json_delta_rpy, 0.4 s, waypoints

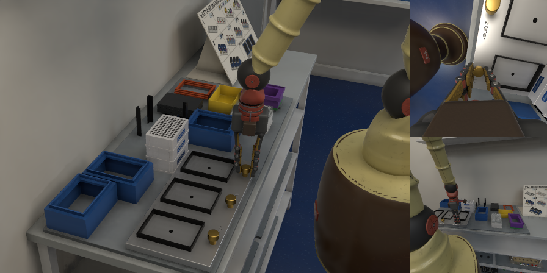R 404 -34 927, 0 -1 -100, 100 -2 0, 26. Base. Camera 443 1133 1752, 5 -84 -53, -100 -8 3

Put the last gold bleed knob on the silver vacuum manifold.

{"arm": {"position": {"x": 0.2, "y": -0.4, "z": -0.2}, "rotation": {"roll": 0.5, "pitch": -0.1, "yaw": -53.8}, "grip": 0.16}, "base": {"forward": -0.5, "left": -0.5, "turn_left": 0.0}}
